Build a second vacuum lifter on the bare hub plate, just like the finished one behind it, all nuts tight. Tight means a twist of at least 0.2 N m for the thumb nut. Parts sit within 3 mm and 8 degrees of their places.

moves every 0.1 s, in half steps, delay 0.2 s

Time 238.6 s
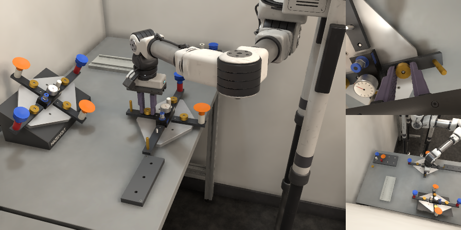C534 R482669508500600500412500547024e537598436

R500500500502576499500
R500500500500572500500e502504496
R500500500501570502500
R500500500501572502500
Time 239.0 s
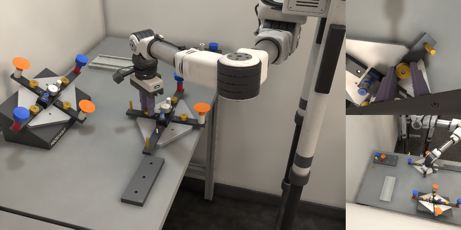C534 R482669508500600500452500588024e537599436

R500500500500568500500e500502500
R500500500500542500500
hold
R500500500500502500500
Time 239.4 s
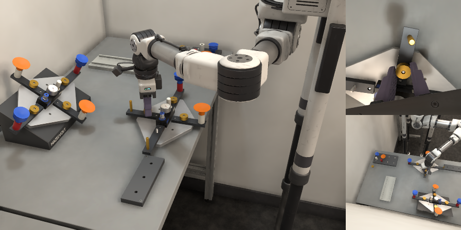C534 R481669508500600500492500600024e537600436

hold
R500500500500500500512
hold
hold
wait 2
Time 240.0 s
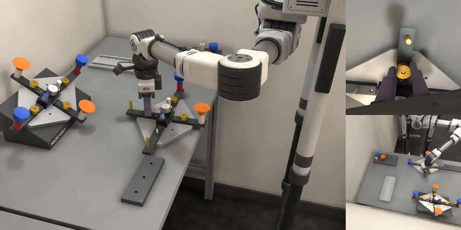C534 R482669508500600500495500600029e537600436

hold
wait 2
R501482506
R505466520500498500503
R511468549500494500500e468480521
